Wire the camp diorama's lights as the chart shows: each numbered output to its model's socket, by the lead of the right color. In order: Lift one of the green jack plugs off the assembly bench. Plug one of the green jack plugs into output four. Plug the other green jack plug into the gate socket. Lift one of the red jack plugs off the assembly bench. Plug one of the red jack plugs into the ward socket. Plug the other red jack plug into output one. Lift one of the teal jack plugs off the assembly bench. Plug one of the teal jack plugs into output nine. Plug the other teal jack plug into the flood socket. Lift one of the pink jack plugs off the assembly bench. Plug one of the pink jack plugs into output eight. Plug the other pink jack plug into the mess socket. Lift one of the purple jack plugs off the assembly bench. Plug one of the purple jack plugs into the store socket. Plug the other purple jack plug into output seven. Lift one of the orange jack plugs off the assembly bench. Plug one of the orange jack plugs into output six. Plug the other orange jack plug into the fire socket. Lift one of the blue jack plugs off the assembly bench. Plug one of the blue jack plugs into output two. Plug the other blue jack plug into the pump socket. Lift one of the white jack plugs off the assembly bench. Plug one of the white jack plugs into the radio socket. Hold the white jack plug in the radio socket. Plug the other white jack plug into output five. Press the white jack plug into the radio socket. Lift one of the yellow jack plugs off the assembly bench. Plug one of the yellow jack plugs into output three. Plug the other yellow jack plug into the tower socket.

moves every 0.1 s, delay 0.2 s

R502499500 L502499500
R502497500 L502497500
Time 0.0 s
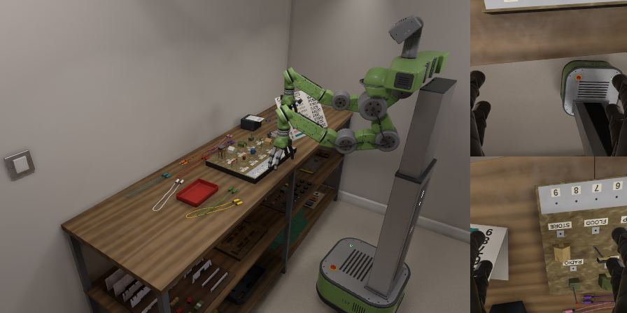C528 R578677706500600500434500425126t518426647i518574647m482574647r482426647e647642685 L560699614500600500566500575126t518574647i518426647m482426647r482574647e630662594

R502491500e499492501 L501491500e499492501
R502482500e499484501 L501482500e498484501
R502475500e499477501 L502475500e498479501
R503474500e499476501 L502474500e498478501
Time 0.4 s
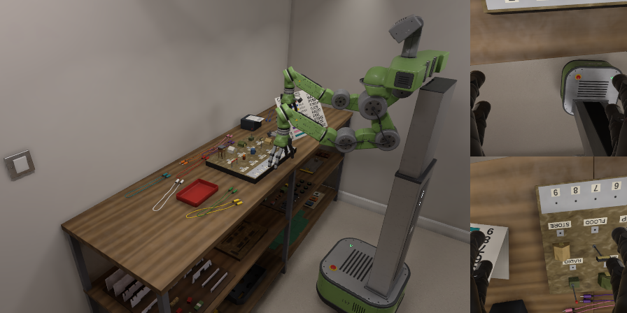C528 R578674706500600500434500425126t518426647i518574647m482574647r482426647e647640685 L560696614500600500566500575126t518574647i518426647m482426647r482574647e630660594

R503476499e499477501 L502477500e499478501
R502477500e499478501 L502477500e499478501
R501477500e499478501 L501477500e499478501
R502478500e499479501 L501477500e499478501
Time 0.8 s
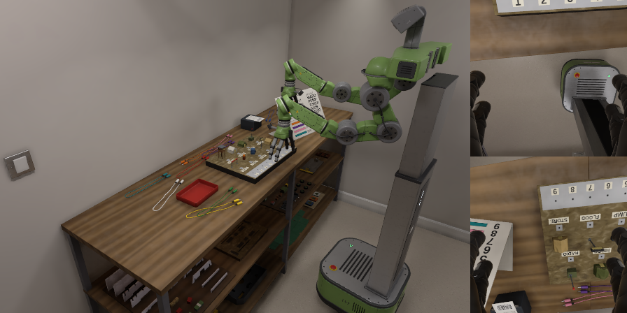C528 R579663706500600500434500425126t518426647i518574647m482574647r482426647e647630685 L560686614500600500566500575126t518574647i518426647m482426647r482574647e630650594

R502480500e500481500 L502480500e500479500
R502486500e500486500 L502486500e500484500
hold
hold
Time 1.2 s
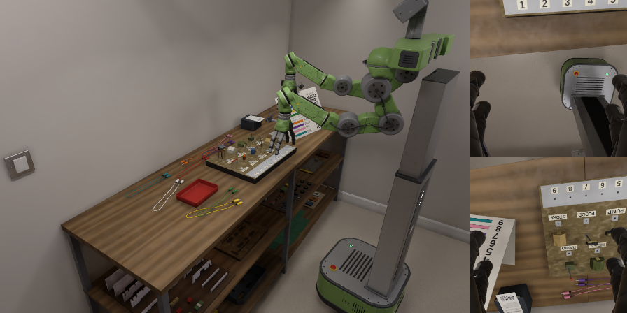C528 R578655706500600500434500425126t518426647i518574647m482574647r482426647e647621685 L560677614500600500566500576126t518574647i518426647m482426647r482574647e630641594

R502499500
hold
hold
L504499509498509503500
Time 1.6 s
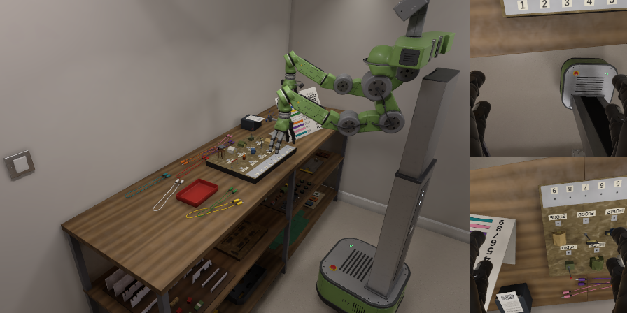C528 R578654706500600500434500425126t518426647i518574647m482574647r482426647e647619685 L560676614500600500566500575126t518574647i518426647m482426647r482574647e630639594

L507500518496518506500
L508500521496521507500
L507500521496521507500
L507499519496521507500
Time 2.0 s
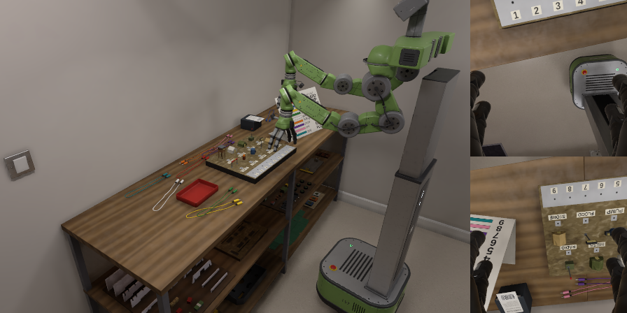C528 R578654706500600500434500425126t518426647i518574647m482574647r482426647e647619685 L561677619494600497577506563126t518574647i518426647m482426647r482574647e632641595

L508499517496521507500
L509498515496521506500e510507501
L509498514496522506500e511502499
Re499499501 L510497513496522506500e510504498
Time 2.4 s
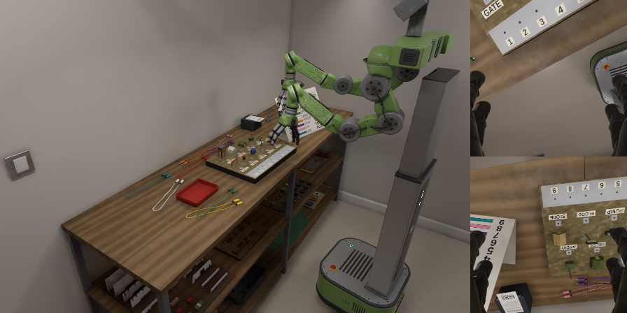C528 R578654706500600500434500425126t518426647i518574647m482574647r482426647e647619685 L563677627483598494592518535126t518574647i518426647m482426647r482574647e635648597

L510497512496521506500
L510496512496521505500
L510496511495521505500
L510497509495521505500
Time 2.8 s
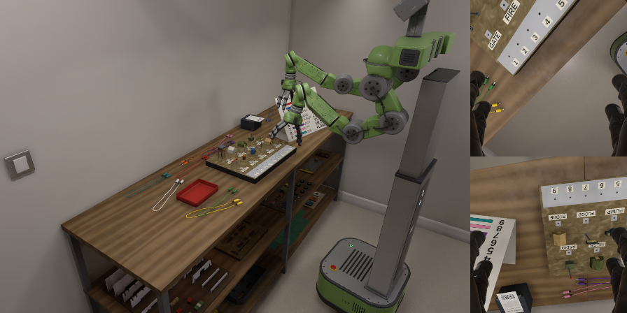C528 R578654706500600500434500425126t518426647i518574647m482574647r482426647e647619685 L567675632472596495596528503126t518574647i518426647m482426647r482574647e640650596

L511497507495521504500
L511496506495522504500
L510495505495522504500
L510495505495522504500
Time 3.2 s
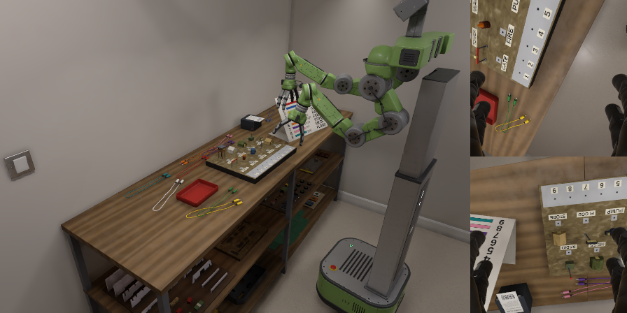C528 R578654706500600500434500425126t518426647i518574647m482574647r482426647e647619685 L570674636465594498589533470126t518574647i518426647m482426647r482574647e643654594

L510496504494521504500
L510497504494521504500
L510496504495521503500
L509496504495521503500
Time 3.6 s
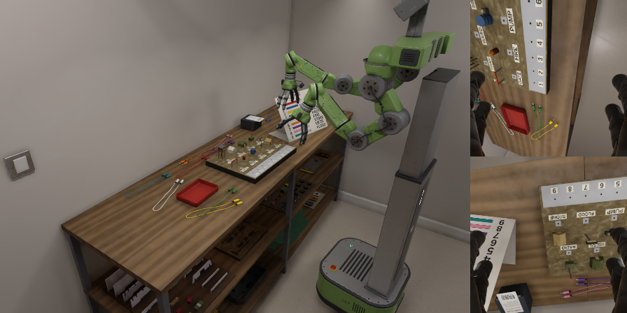C528 R578654706500600500434500425126t518426647i518574647m482574647r482426647e647619685 L574672638459591503572535440126t518574647i518426647m482426647r482574647e647657592

L508496505494522504500
L508496505494522504500
L507496505495521503500
L506496506495521503500
